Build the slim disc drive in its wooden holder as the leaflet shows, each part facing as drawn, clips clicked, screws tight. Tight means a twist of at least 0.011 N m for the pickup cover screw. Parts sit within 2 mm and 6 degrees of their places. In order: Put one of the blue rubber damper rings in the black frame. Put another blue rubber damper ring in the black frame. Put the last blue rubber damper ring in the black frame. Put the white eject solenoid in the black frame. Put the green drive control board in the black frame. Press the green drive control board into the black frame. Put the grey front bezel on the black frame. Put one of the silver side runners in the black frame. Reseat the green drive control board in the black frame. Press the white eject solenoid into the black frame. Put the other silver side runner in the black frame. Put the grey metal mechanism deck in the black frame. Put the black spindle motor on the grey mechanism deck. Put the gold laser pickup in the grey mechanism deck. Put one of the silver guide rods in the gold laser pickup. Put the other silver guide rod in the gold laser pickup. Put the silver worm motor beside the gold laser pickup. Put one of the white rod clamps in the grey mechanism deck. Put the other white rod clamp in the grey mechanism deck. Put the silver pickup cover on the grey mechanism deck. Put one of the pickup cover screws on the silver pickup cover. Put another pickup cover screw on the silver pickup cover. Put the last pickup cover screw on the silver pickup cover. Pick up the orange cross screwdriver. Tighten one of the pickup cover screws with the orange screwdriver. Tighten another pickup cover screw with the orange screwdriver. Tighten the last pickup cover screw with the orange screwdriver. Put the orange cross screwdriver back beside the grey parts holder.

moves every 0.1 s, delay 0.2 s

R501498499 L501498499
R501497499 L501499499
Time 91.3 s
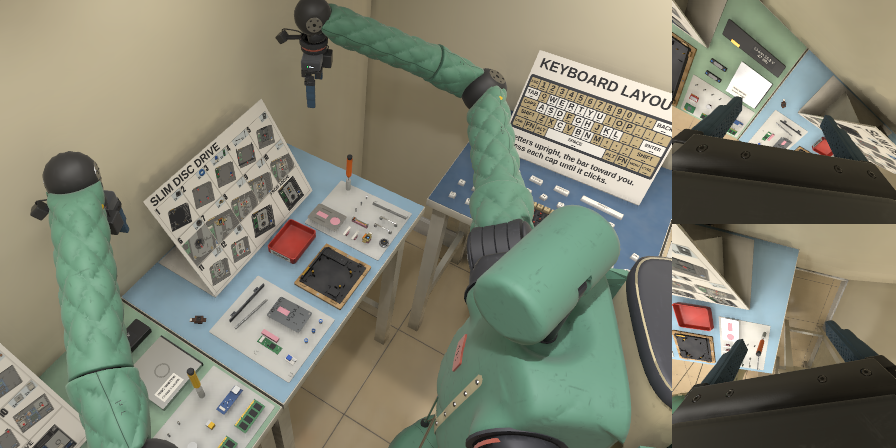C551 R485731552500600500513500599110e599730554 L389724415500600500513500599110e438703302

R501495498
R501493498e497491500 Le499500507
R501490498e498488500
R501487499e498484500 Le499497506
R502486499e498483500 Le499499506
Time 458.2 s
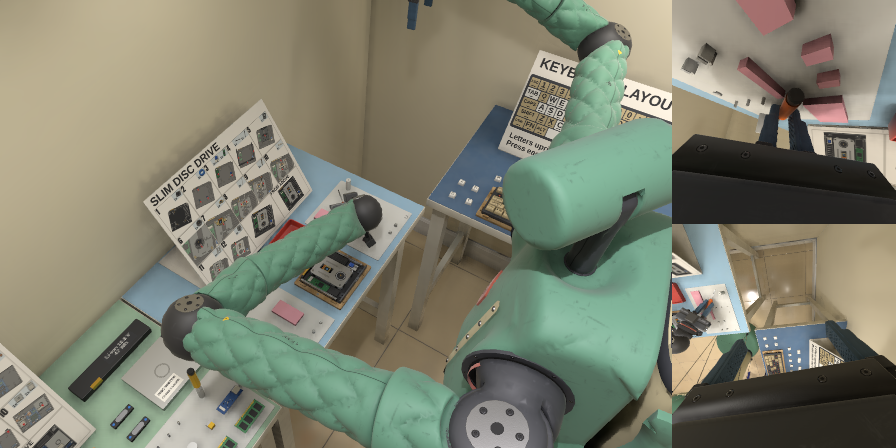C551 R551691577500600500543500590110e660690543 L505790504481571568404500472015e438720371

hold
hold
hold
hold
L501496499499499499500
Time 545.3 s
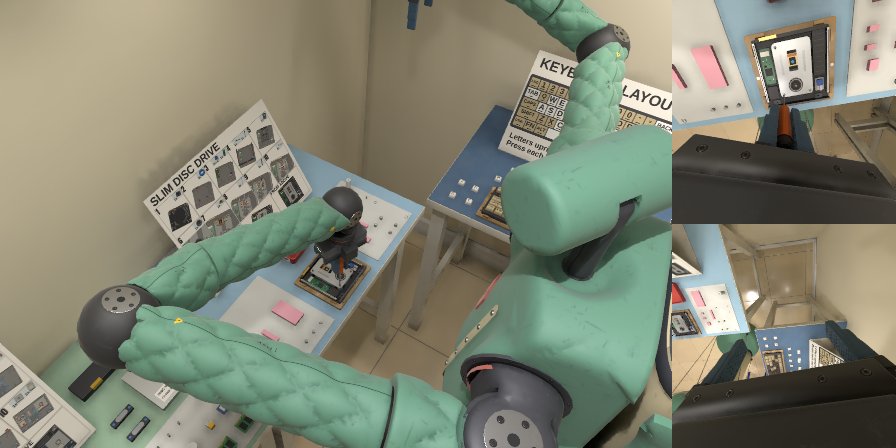C551 R551691577500600500543500590110e660691543 L502771439500600500571500571015e425676347

L500499498501448500500e500507501
L500498499501449500500e500506501
L501498499500448500500e499508501
L501499499500446500500e500509503
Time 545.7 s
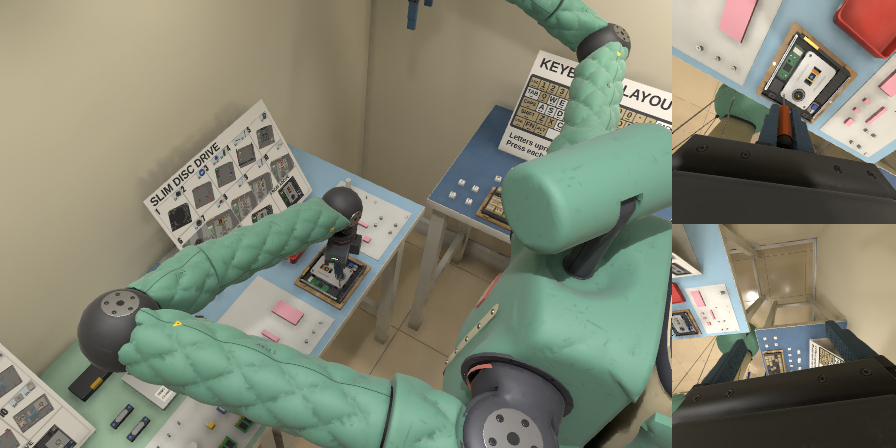C551 R551691577500600500543500590110e660691543 L502771439500600500504500600015e425678346

L500499498500447500500e500507501
L500499498500448500500
L500498498500447500500
L500497499500448500500
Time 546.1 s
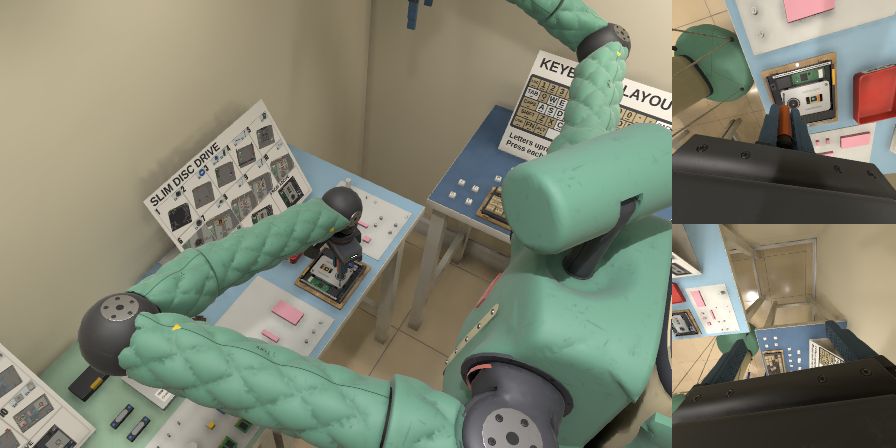C551 R551691577500600500543500590110e659692543 L502771439500600500434500575015e424681346

L501499498500447500500
L501499499500447501500e500508503
L501499499500448501500e500505503
L501499499500448500500e500506502
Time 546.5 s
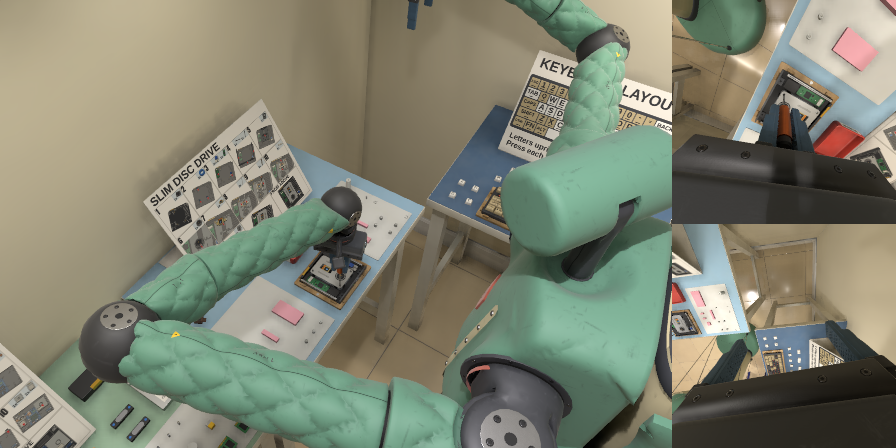C551 R551691577500600500543500590110e659691543 L502771439500600500400500509015e424683345

L501498498500447500500
L500499498500448500500
L500499499500451501500
L501500499500463501500
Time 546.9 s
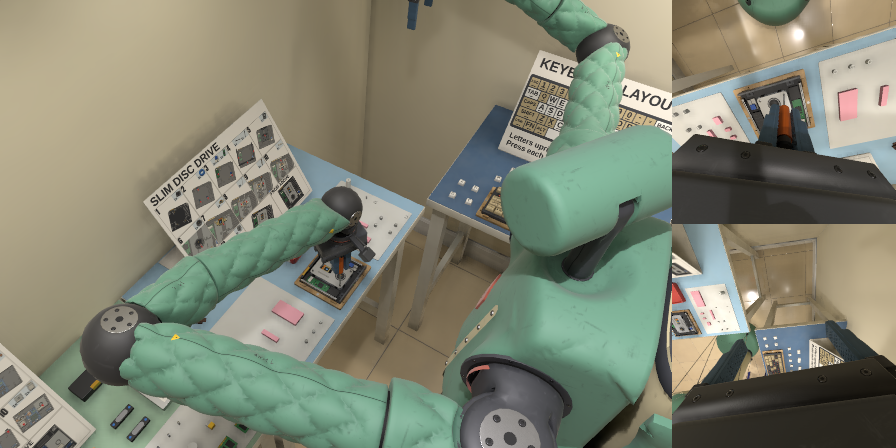C551 R551691577500600500543500590110e659691543 L502771439500600500422500437015e424686344

L501499499500477500500
L501500499
L500501499500497500500
L501502499
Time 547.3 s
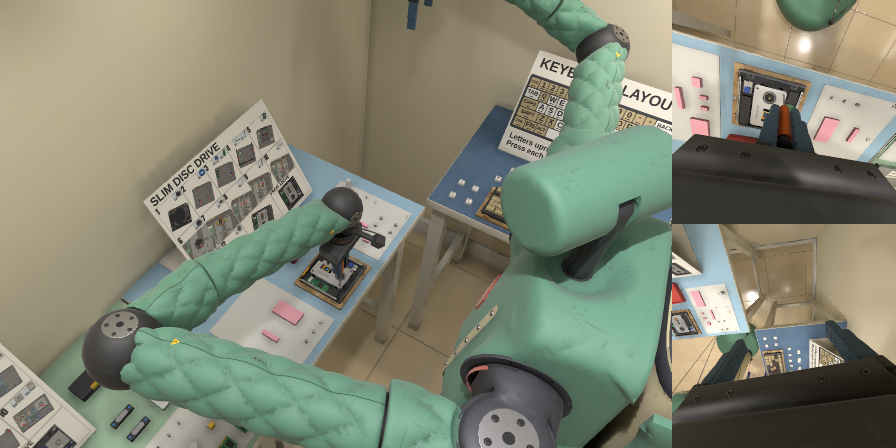C551 R551691577500600500543500590110e659691543 L502771439500600500450500413015e423688344

L501502499
L501501499501500500500
Le501501503
hold
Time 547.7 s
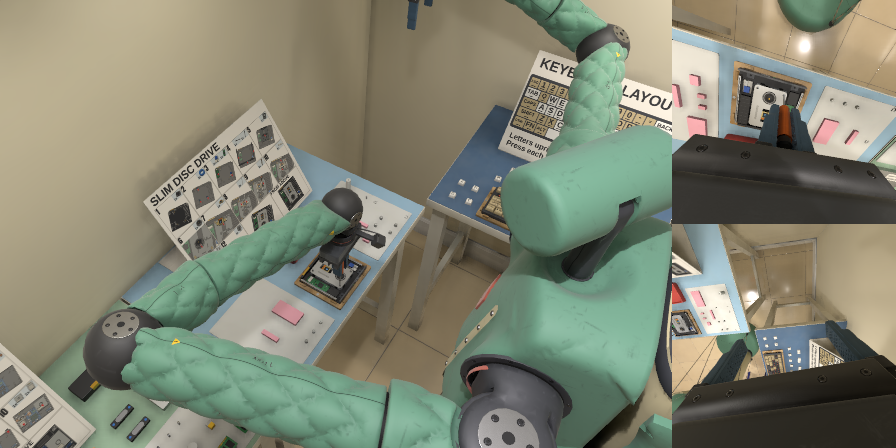C551 R551691577500600500543500590110e659691543 L502772439500600500451500413015e424688345

hold
hold
hold
L500500499500506500500
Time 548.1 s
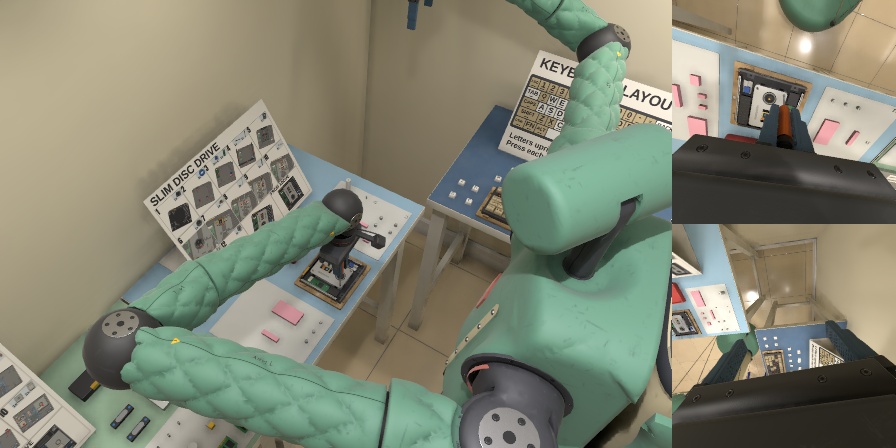C551 R551691577500600500543500590110e660691543 L502772439500600500451500413015e424688345

L500500498500513500500
L500500498500522500500
L501500498500530500500
L501500499500539500500e502495506
